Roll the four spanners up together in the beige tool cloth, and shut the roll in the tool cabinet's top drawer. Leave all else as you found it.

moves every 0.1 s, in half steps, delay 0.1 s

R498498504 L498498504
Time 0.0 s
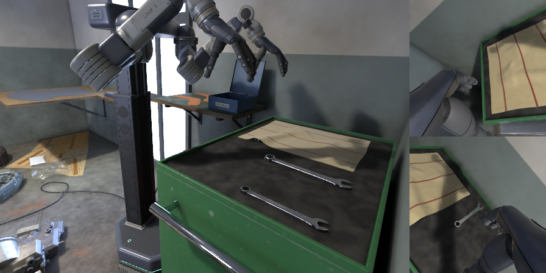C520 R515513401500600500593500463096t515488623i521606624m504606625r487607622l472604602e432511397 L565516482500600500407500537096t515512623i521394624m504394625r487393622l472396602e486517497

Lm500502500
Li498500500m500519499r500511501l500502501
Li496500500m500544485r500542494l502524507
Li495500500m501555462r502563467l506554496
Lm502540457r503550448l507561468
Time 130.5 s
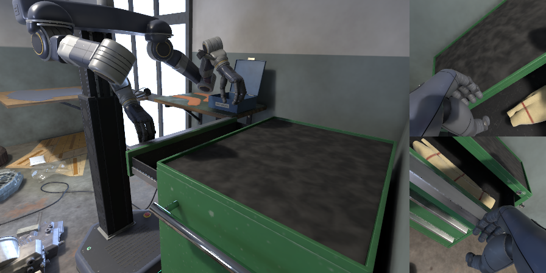C520 R448580452507600493573490433029t515523624i521570625m504564624r488570622l473573609e439508404 L527544470499600494426504567032t515477624i521430625m504430625r487429622l473427609e505535557

R562498443488500487500m500510502e486460475
R559498443489500488500m500509502e483464475
R559498443491500490500m500508502e480468475
R559498443e475464469
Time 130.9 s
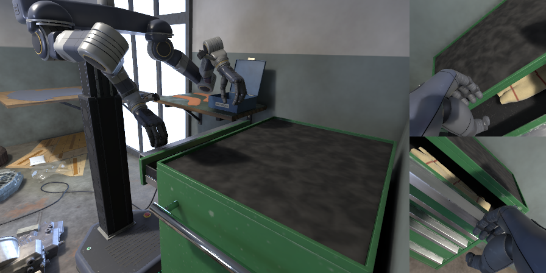C520 R461580439516598485572478434032t515523624i521570625m504569625r488571622l473573609e437500399 L527544469499600494426504567032t515477624i521430625m504430625r487429622l473427609e505535557

R559496443497500497500e472466469
R556496446m499507501e476468476
R547496454e478476479
R533498468e485486487
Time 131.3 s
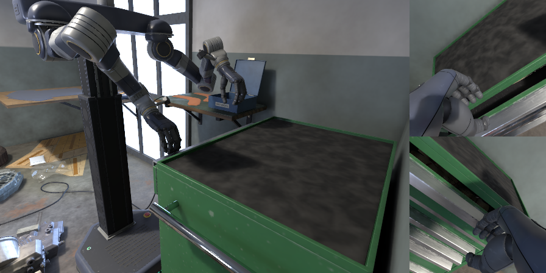C520 R474580428518597483572476434033t515523624i521570625m504572625r488571622l473573609e432493393 L527544469499600494426504567032t515477624i521430625m504430625r487429622l473427609e505535557

R521498478m500503501e492490494
R515500484m500501501e492492491
R513500485m500500501e492494491
R513500485e494498497
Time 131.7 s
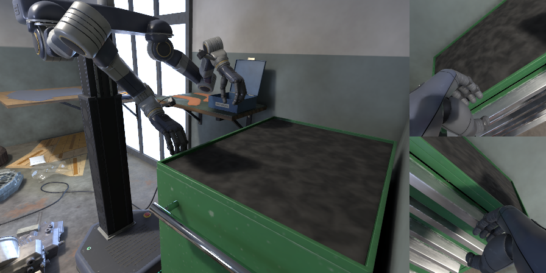C520 R479579423518597483571476434034t515523624i521570625m504573626r488571622l473573609e429490391 L527544469499600494426504567032t515477624i521430625m504430625r487429622l473427609e505535557

R513500485m500499500
R512498486m500498499
R509498489m500497499e488506487
R505500493
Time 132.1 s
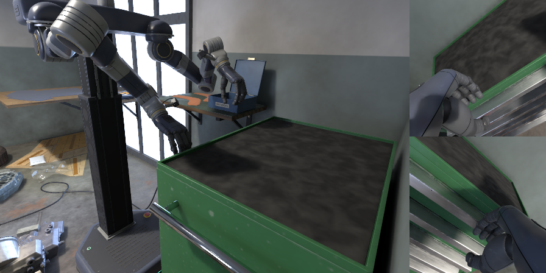C520 R482579420518597483572476435032t515523624i521570625m504569625r488571622l473573609e428490390 L527544469499600494426503567032t515477624i521430625m504430625r487429622l473427609e506535557

hold
Rm500504501
Rm501505501
R496502501m501506501
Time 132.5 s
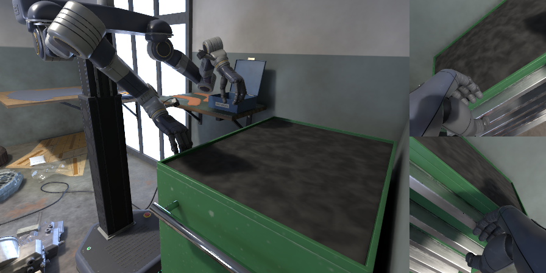C520 R483579420518597483571475435030t515523624i521570625m504566624r488571622l473573609e427491389 L527544469499600494426504567032t515477624i521430625m504430625r487429622l473427609e505535557

R481500515m501507501
R467494530m500507501
R460484536m499501500e508498506
R459472538m499498500e508490506
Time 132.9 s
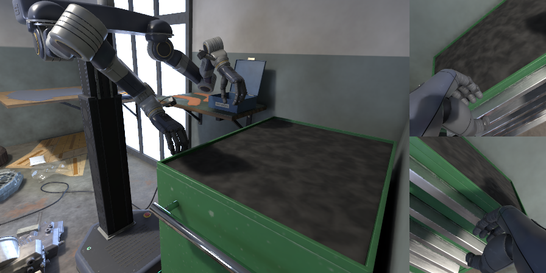C520 R478578424518597483571475434034t515523624i521570625m505573625r488571622l473573609e427492389 L527544469499600494426503567032t515477624i521430625m504430625r487429622l473427609e505535557

R460452534e503476503
R468438527m500498500e498466504
R475442520e496468501
R481458515e497474503
